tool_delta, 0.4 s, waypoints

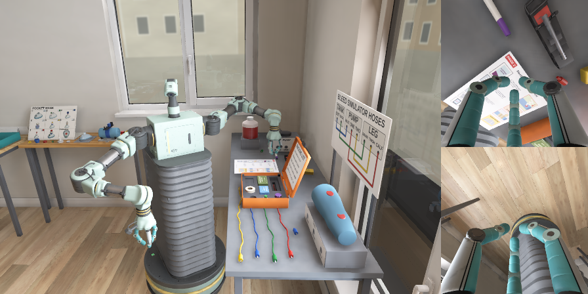R -348 844 1069, 0 100 0, -46 0 89, 21, tips 0 -18 147, 16 9 147, -16 10 147. L 328 736 1825, 0 100 0, 99 0 -15, 19, tips 0 17 147, 15 -9 147, -15 -9 147. Base. Camera 828, -1 35 93, 100 3 0

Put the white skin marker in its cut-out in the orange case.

R500500500500500500501t500500500i500500500m500500500 L638519502499500494500t500500500i500500500m500500500 B500500500
